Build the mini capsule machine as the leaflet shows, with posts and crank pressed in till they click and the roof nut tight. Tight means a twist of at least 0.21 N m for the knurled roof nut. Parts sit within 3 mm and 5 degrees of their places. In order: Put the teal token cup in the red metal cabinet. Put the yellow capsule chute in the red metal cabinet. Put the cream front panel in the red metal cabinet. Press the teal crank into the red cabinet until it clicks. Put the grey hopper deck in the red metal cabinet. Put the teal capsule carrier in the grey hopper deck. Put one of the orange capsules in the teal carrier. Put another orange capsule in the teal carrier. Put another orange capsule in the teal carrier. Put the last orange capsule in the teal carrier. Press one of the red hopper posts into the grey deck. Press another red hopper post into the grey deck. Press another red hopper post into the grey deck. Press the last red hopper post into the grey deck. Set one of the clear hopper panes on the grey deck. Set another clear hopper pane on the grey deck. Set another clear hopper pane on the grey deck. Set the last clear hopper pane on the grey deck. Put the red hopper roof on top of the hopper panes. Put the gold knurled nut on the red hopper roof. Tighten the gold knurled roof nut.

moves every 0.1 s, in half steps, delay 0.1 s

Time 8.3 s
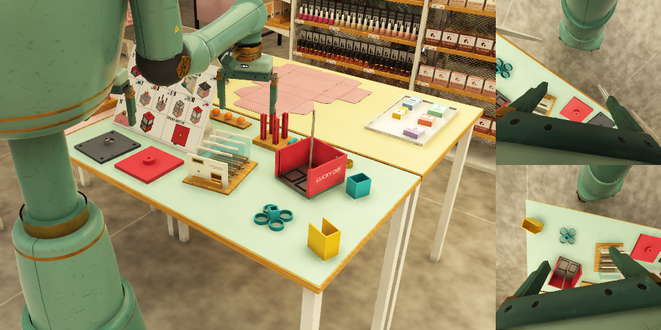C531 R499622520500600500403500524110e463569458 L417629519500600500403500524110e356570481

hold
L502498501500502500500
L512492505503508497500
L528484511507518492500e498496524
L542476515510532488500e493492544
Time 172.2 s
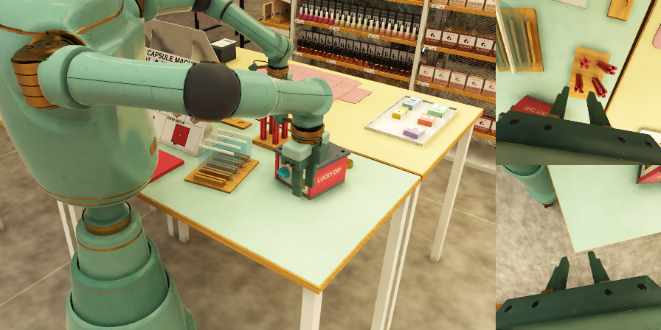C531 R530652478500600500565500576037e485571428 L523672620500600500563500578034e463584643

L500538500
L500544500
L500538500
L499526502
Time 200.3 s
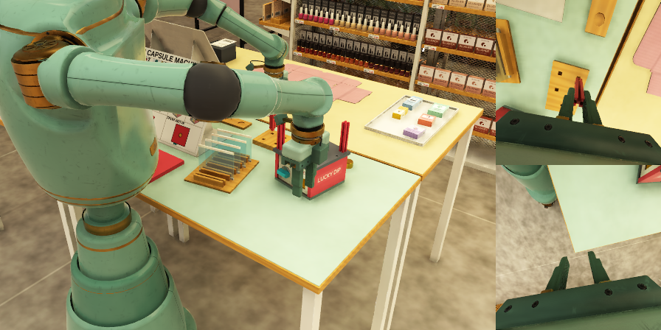C531 R530652478500600500565500576037e485572428 L521677639500600500559500581015e458589645

L500490500
hold
hold
L501488490
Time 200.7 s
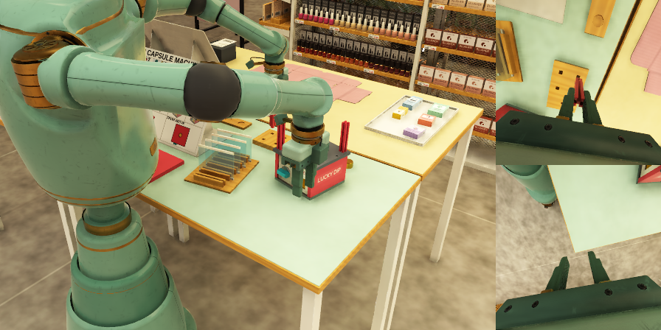C531 R530652478500600500565500576037e485572428 L522676639500600500559500581015e458588646

L504476477500502500500
L506458453500504500500
L510442430500506500500
L512434418500508500500
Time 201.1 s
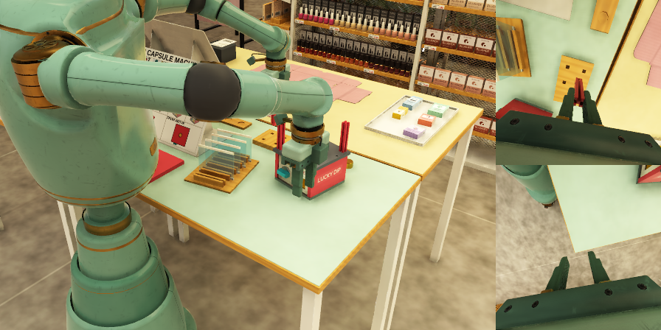C531 R530652478500600500565500576037e485572428 L523669631500600500560500580015e458586646

L513432414499508502500e527474487
L513434411499508502500
L513436411502508501500
L515444410502510501500
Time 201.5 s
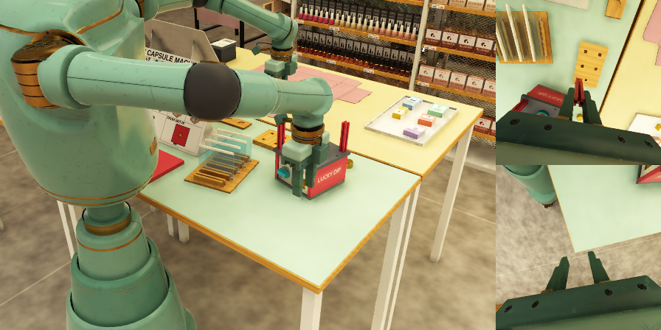C531 R530652478500600500565500576037e485571428 L526655613500600500565500576015e462581644

L516452405499510502500
L515464402499508502500
L515474402500508500500
L512486418500508500500
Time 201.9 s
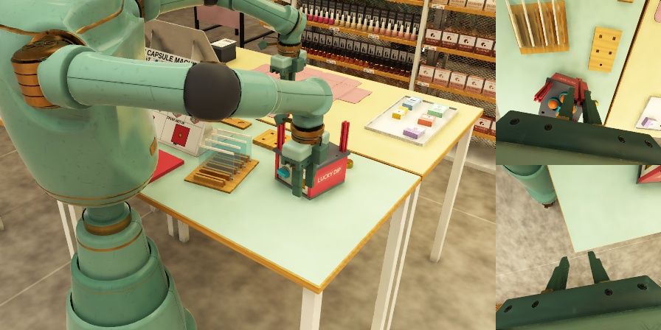C531 R530652478500600500565500576037e485571428 L530645592500600501570500572015e472578637

L510492437498506499500
L509498444498506499500
L510500443500506500500
L516504424500506500500
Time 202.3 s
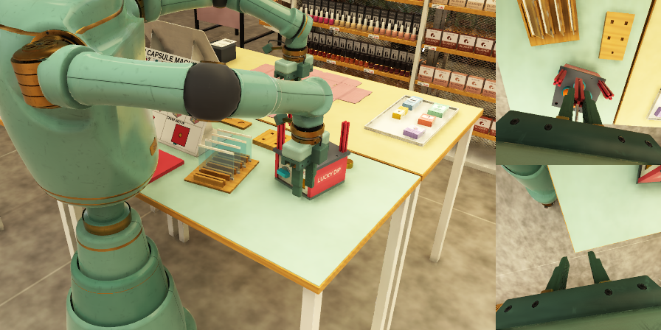C531 R530652478500600500565500576037e485571428 L532644578500600500573500568015e480577628

L523508403500506500500
L531514397500506500500e550504411
L537520402498504499500
L538532416
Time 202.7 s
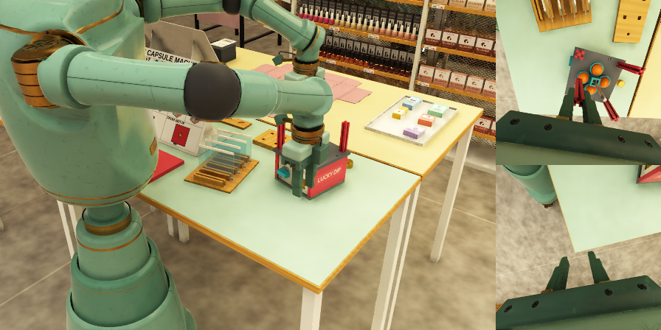C531 R530652478500600500565500576037e485571428 L538646558499600501576500565015e490578613

L535540435
L524534463
L510524488
L501516498
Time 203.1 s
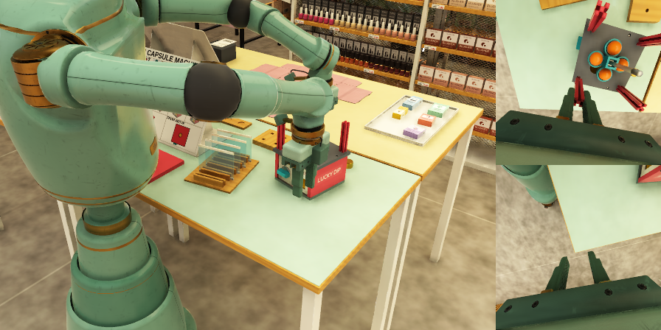C531 R530652478500600500565500576037e485571428 L544654546499600500576500565015e496583597

L499508502
L499504502
hold
hold
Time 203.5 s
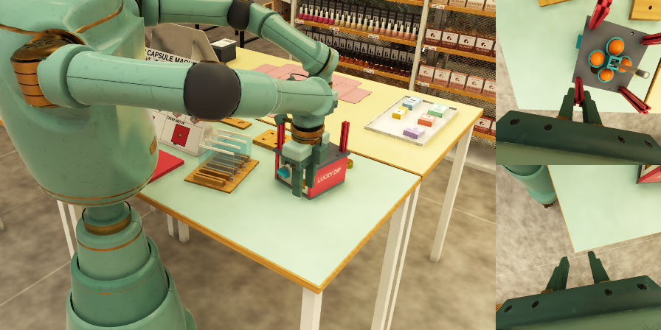C531 R530652478500600500565500576037e485571428 L544656546500600500576500565015e496585596

hold
L499504502500502500500
L499512502
L500516500
L500516500
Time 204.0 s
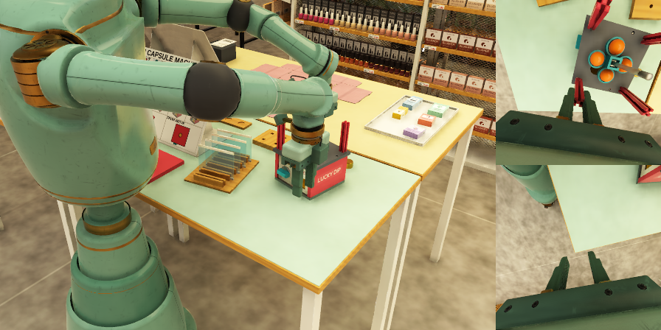C531 R530652478500600500565500576037e485571428 L544658546500600500577500564015e495585596

L500516500
L498514499
hold
hold
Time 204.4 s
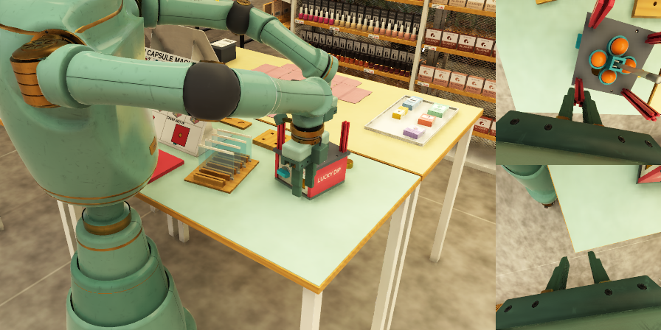C531 R530652478500600500565500576037e485571428 L544660546500600500577500564015e495587596

hold
L499508502
L499510502
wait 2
L500510500500500500518
hold
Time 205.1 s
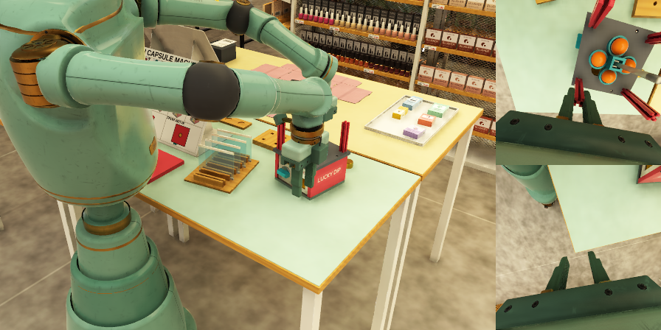C531 R530652478500600500565500576037e485571428 L544660546500600500577500564015e495587596

L500506500
hold
L497488500
L500470500
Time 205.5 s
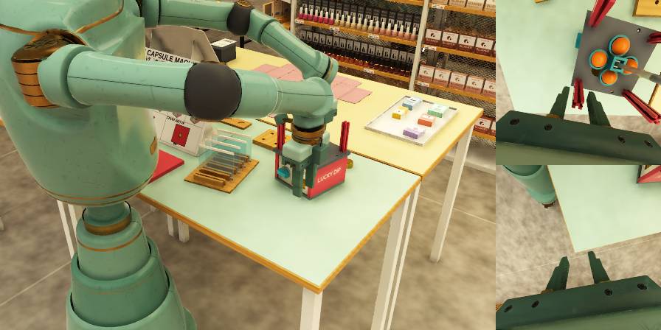C531 R530652478500600500565500576037e485571428 L544662546500600500577500564033e495588596

L500452500
L498438499500502500500
L493442502500514500500
L483460507498530499500
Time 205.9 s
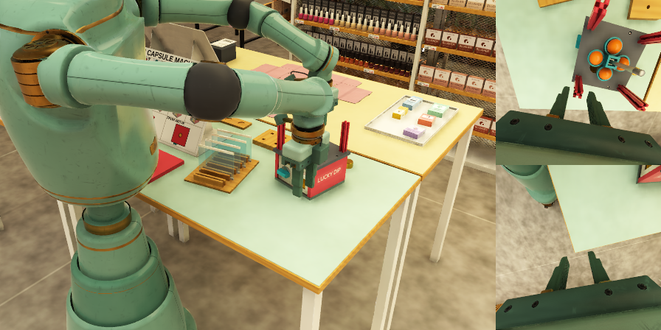C531 R530652478500600500565500576037e485571428 L544653546500600500577500563033e496583597

L474480512496546499490
L470490516496560499500
L467494517493566499500
L466496518493568499500
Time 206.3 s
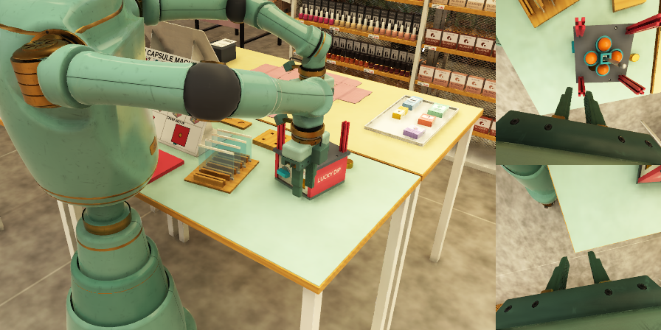C531 R530652478500600500565500576037e485571428 L540647548501600497594500535023e493582605

L464498517494568500500
L464496517494568500500
L460498519493568502500
L456502520495568503500e483506532
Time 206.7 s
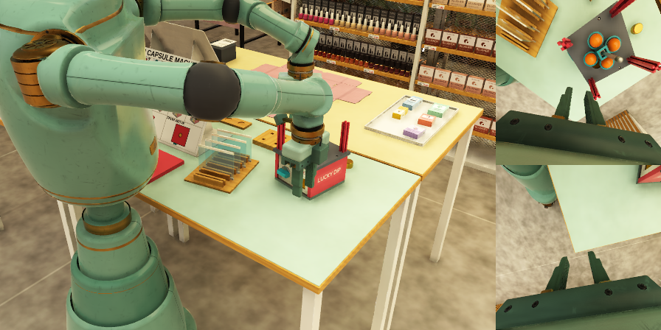C531 R530652478500600500565500576037e485571428 L532646552499600492599500484023e489585613

L452506522495568503500
L448510521496568505500
L441518523495568506500
L435524523495568506500
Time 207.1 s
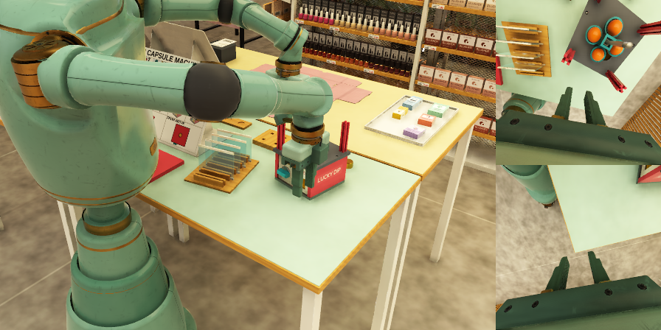C531 R530652478500600500565500576037e485571428 L522647556492599491578500437023e485587621

L430530526498568506500
L424534530498568506500
L423536531498568509500
L420538531499568507500
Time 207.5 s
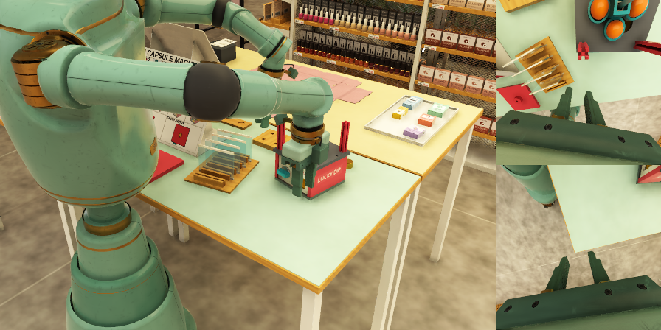C531 R530652478500600500565500576037e485571428 L507654562484599494537500407023e479592627

L421540530499568507500
L422540533501568508500
L424540533502566507500
L430544529502560507500
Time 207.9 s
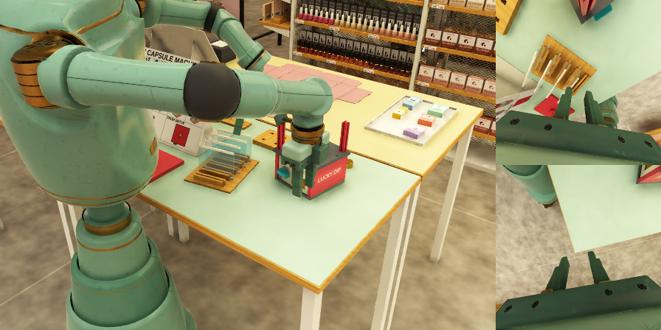C531 R530652478500600500565500576037e485571428 L490662569478597504485500401023e473597632

L445542524503544505500
L470532514502520501500
L488520505500506500500
L496512502
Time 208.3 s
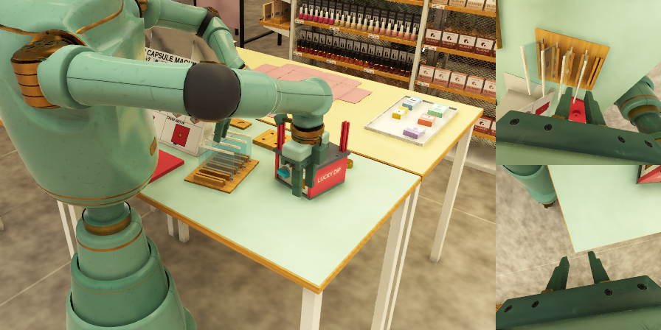C531 R530652478500600500565500576037e485571428 L479671574477597512454501411023e468602634

L499506502
hold
hold
hold
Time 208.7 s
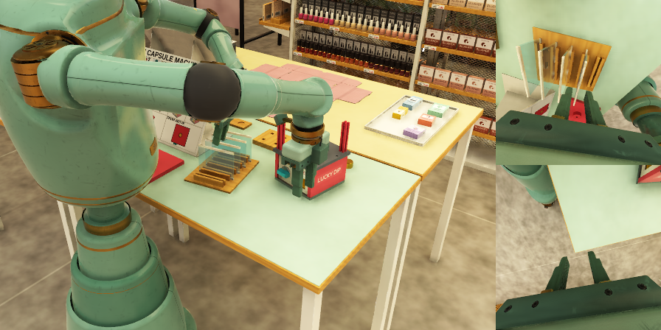C531 R530652478500600500565500576037e485571428 L479673574477597512454500411023e468603634

L496512502
L493526502500498500500
L492536503
L490538505500498500500
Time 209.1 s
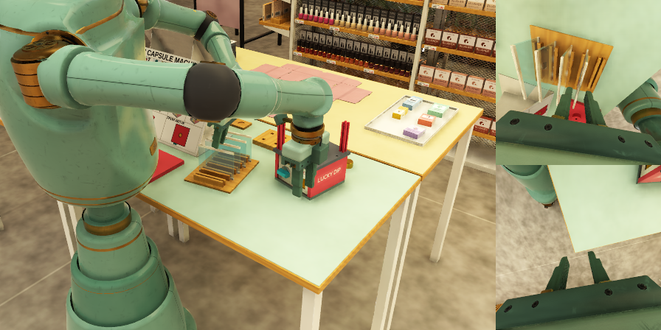C531 R530652478500600500565500576037e485571428 L478677574477597512455500411023e467604634

L490534505
L493524502
L497512500
hold
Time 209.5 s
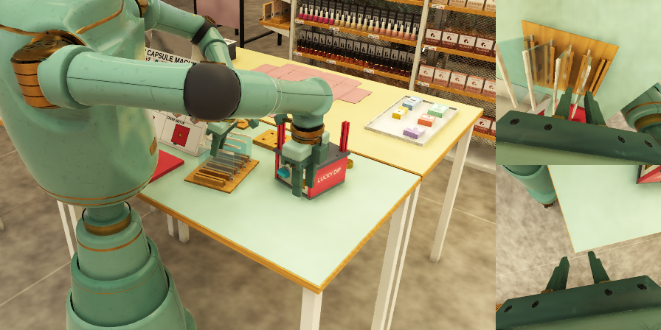C531 R530652478500600500565500576037e485571428 L476683575477596512455500411023e465608633

hold
L497498500500500500476
hold
hold
hold
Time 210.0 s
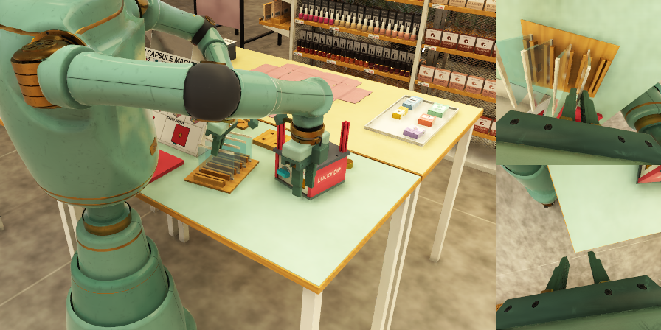C531 R530652478500600500565500576037e485571428 L476683575477596512455500411004e465608634

L500498500
L500492500
L500482500
L502470501
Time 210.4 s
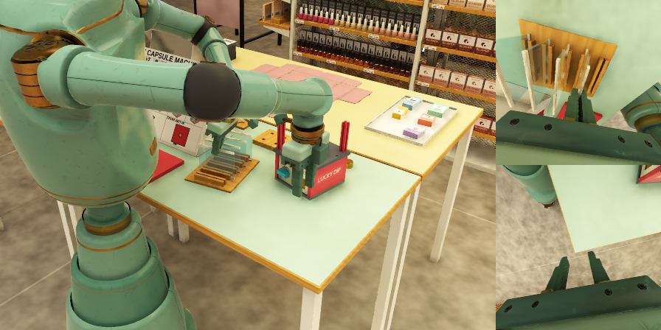C531 R530652478500600500565500576037e485571428 L476683575477596512455500411003e465608634

L502460501
L500466500
L498476499
hold
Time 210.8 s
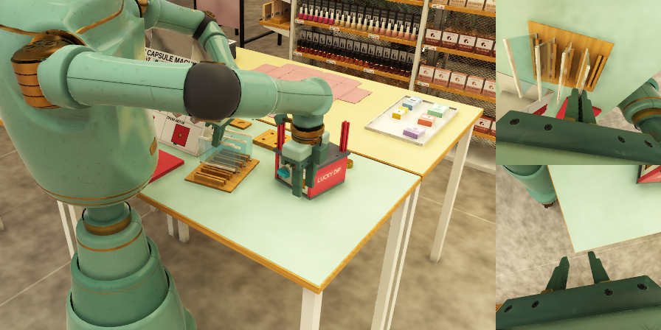C531 R530652478500600500565500576037e485571428 L476676575477597512455500411003e466604635

hold
hold
L505484497500492500500
L515466495500482500500
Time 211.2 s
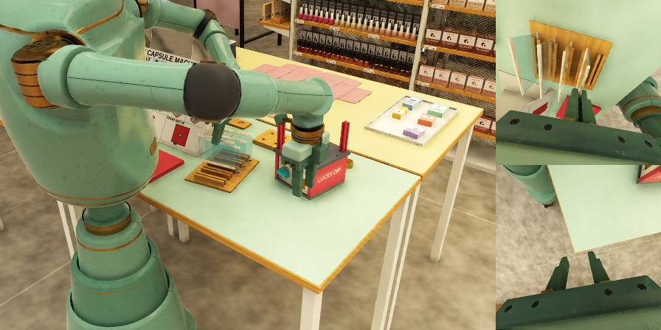C531 R530652478500600500565500576037e485571428 L476674575477596512455500411003e466603635

L532442493500466500500
L546424489500452500500
L554412486500446500500
L556412487500444500500
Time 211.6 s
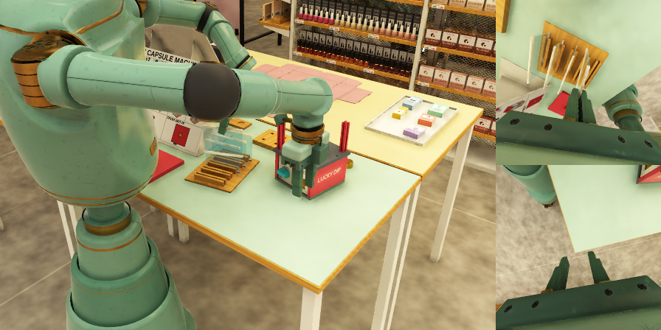C531 R530652478500600500565500576037e485571428 L483663574475597506478500402003e468597636

L556410487500442500500
L554410486500442500500
L554410486500444500500
L554412486500444500500
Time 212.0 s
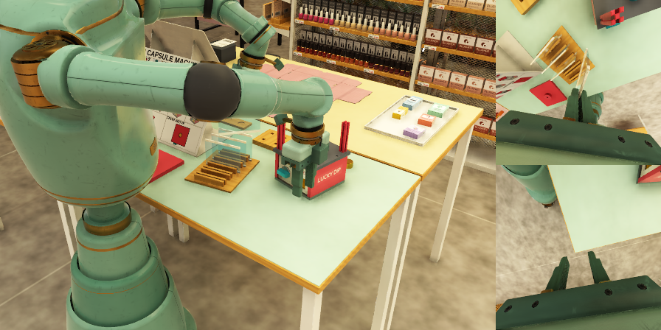C531 R530652478500600500565500576037e485571428 L495643571475597495522500402003e472586636

L557412486500442500500
L560418486500438500500
L563430485500436500500
L566442485500436500500
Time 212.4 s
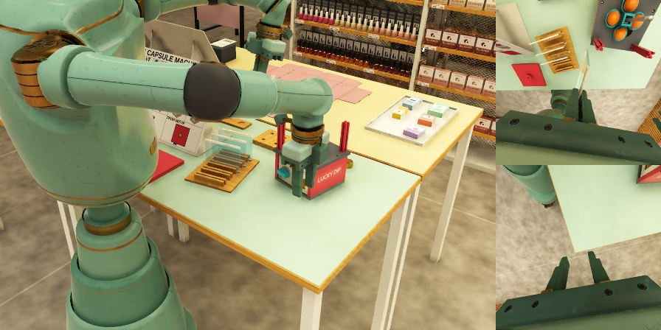C531 R530652478500600500565500576037e485571428 L508624568479597484562501421003e475575634

L567460487501436498500
L567476487501436498500
L566490488501434498500
L566502488500434500500
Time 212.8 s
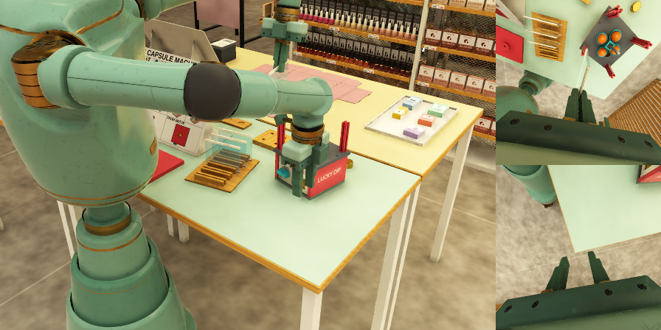C531 R530652478500600500565500576037e485571428 L522615565489597477591501459003e479570630

L566510488500436497500
L566514488500436497500
L566516491501434498500
L566518494501434498500e519494472
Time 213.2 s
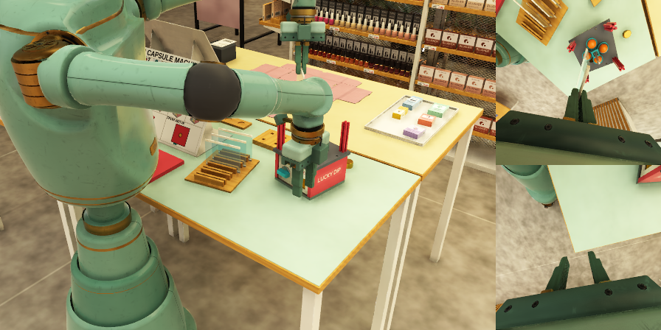C531 R530652478500600500565500576037e485571428 L537617563501597474600501508003e483569625

L567520502500436497500e518494473
L566522515500442497500
L555526540501456498500
L543532561501472498500
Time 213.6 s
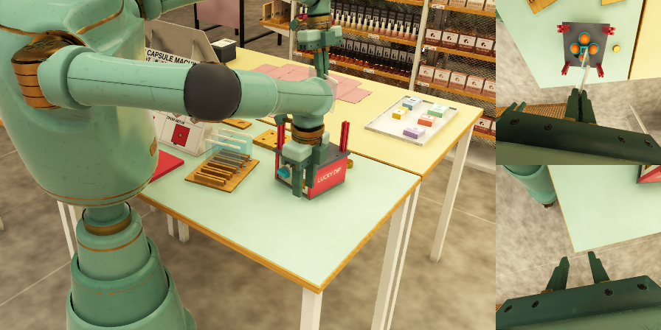C531 R530652478500600500565500576037e485571428 L551621563512597478585501553003e487568619

L529538567501486498500
L517540563
L509536539
L503526515500500500500
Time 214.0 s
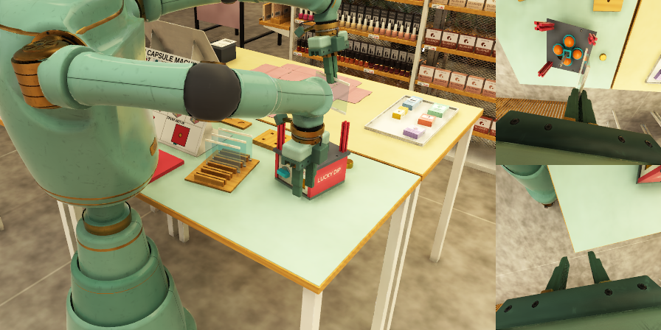C531 R530652478500600500565500576037e485571428 L559628576515597480577501564003e486572620

L500516503
L497508500
L497502500
hold
